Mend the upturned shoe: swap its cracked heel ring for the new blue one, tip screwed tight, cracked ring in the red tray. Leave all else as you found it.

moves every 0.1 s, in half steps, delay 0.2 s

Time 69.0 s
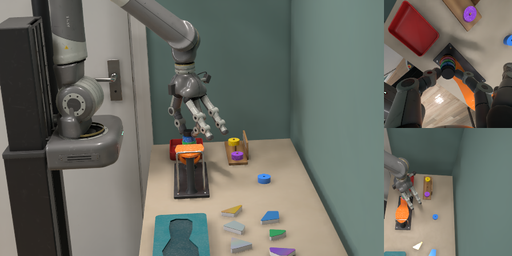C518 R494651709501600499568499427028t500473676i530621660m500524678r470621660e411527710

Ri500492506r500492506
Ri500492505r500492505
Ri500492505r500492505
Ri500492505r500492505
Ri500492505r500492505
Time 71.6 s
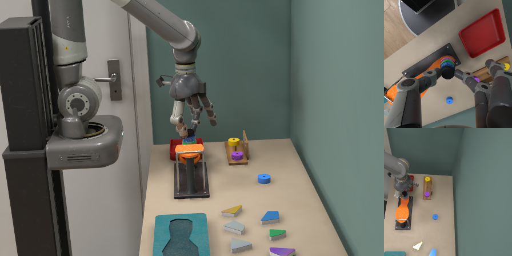C518 R494651709501600502540498591027t500473676i530594676m500524678r470597676e411527708

R500498500500422500500
R500498500500422498500
R500500500500422498500
R500500500500422500500
R500498500500422500500
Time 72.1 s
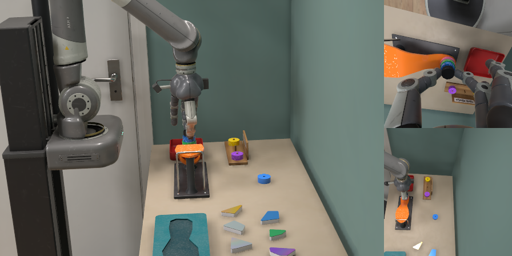C518 R493651709500600502475498597028t500473676i530594676m500524678r470597676e412527707

R500498500500440500500
R500500500500472500500
R500500500
hold
hold
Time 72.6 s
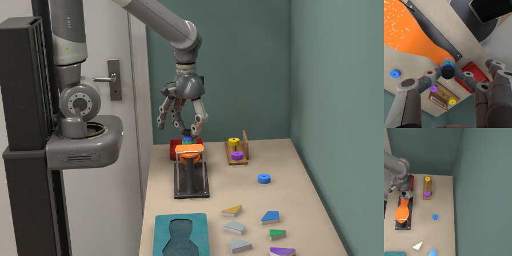C518 R493651709499600501431498573027t500473676i530594676m500524678r470597676e412527707

R500500500500500500500
R500498500
hold
R500496500
hold
R500500500
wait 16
R500500500t500505499m500492498
Rt500501500m500499500
Rt500499500m500501500
Rt500497500m500502500
Rt500496500m500503500
Rt500495500i500506498m500505500r500505497
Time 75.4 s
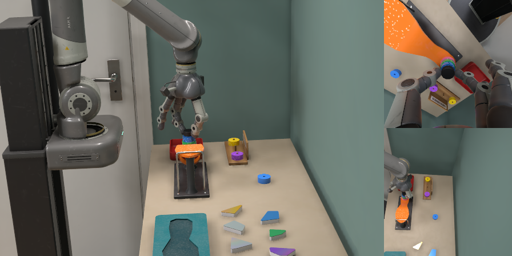C518 R493651709499600501432498573033t500470676i530594676m500527679r470597676e412527707

Ri500515492m500504499r500515491
Rt500498499i500517491r500520487
Ri500516490r500516489
Ri500514490r500513490
Ri500512491r500508493
Ri500508493r500506495
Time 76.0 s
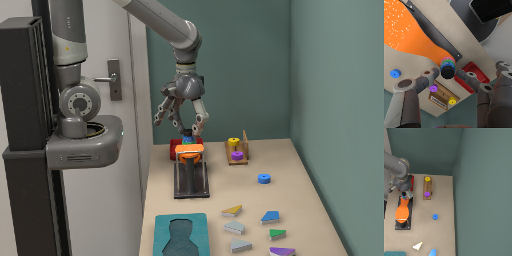C518 R493651709499600501432498573040t500467676i530616664m500531678r470619662e412527707

Ri500504496
Ri500501499
Ri500505496
R500500500500510500500i500505496
R500500500500534500500
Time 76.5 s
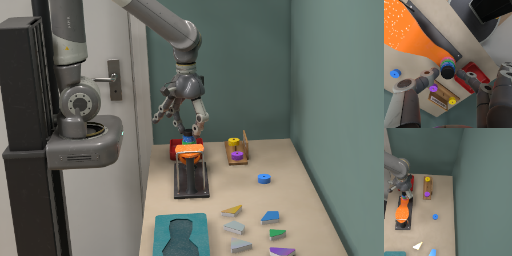C518 R493651709499600501432498573040t500467676i530622659m500531678r470625657e412527707

R500500500500552500500
R500500500500560500500
R500500500500562500500
R500500500500560500500
R500500500500560500500
